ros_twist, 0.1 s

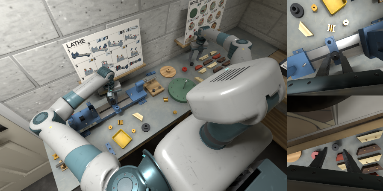R 616 -701 70, 0 1 -100, -42 -91 -1, 59. L 591 78 102, 0 0 -100, 20 98 0, 33. Base. Camera 48 221 926, 47 -34 -82, -56 -83 1

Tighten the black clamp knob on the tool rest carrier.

right_twist: {linear: {x: 0.000, y: 0.000, z: 0.000}, angular: {x: 0.00, y: 0.00, z: 0.00}}
right_gripper: {position: 0.059}
left_twist: {linear: {x: 0.000, y: 0.000, z: 0.000}, angular: {x: 0.00, y: 0.00, z: -0.55}}
left_gripper: {position: 0.028}
cmd_vel: {linear: {x: 0.000, y: 0.000}, angular: {z: 0.00}}
